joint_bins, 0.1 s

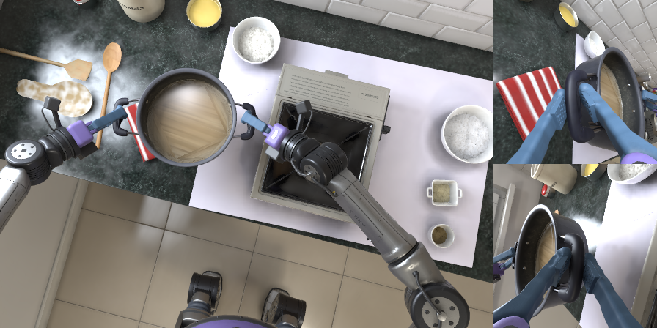R joints 100 7 -103 63 -54 27 -128, 656 126 185, 36 78 -52, -1 -55 -83, 12. L joints -28 136 -8 94 -135 -31 -38, 594 421 187, 71 -47 -53, 23 -55 80, 12. Torso joints 246. Camera 469 90 1048, 10 3 -99, 24 -97 0

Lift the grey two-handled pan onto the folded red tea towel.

124 117 127 118 126 125 130 1 122 123 126 118 125 120 126 0 128
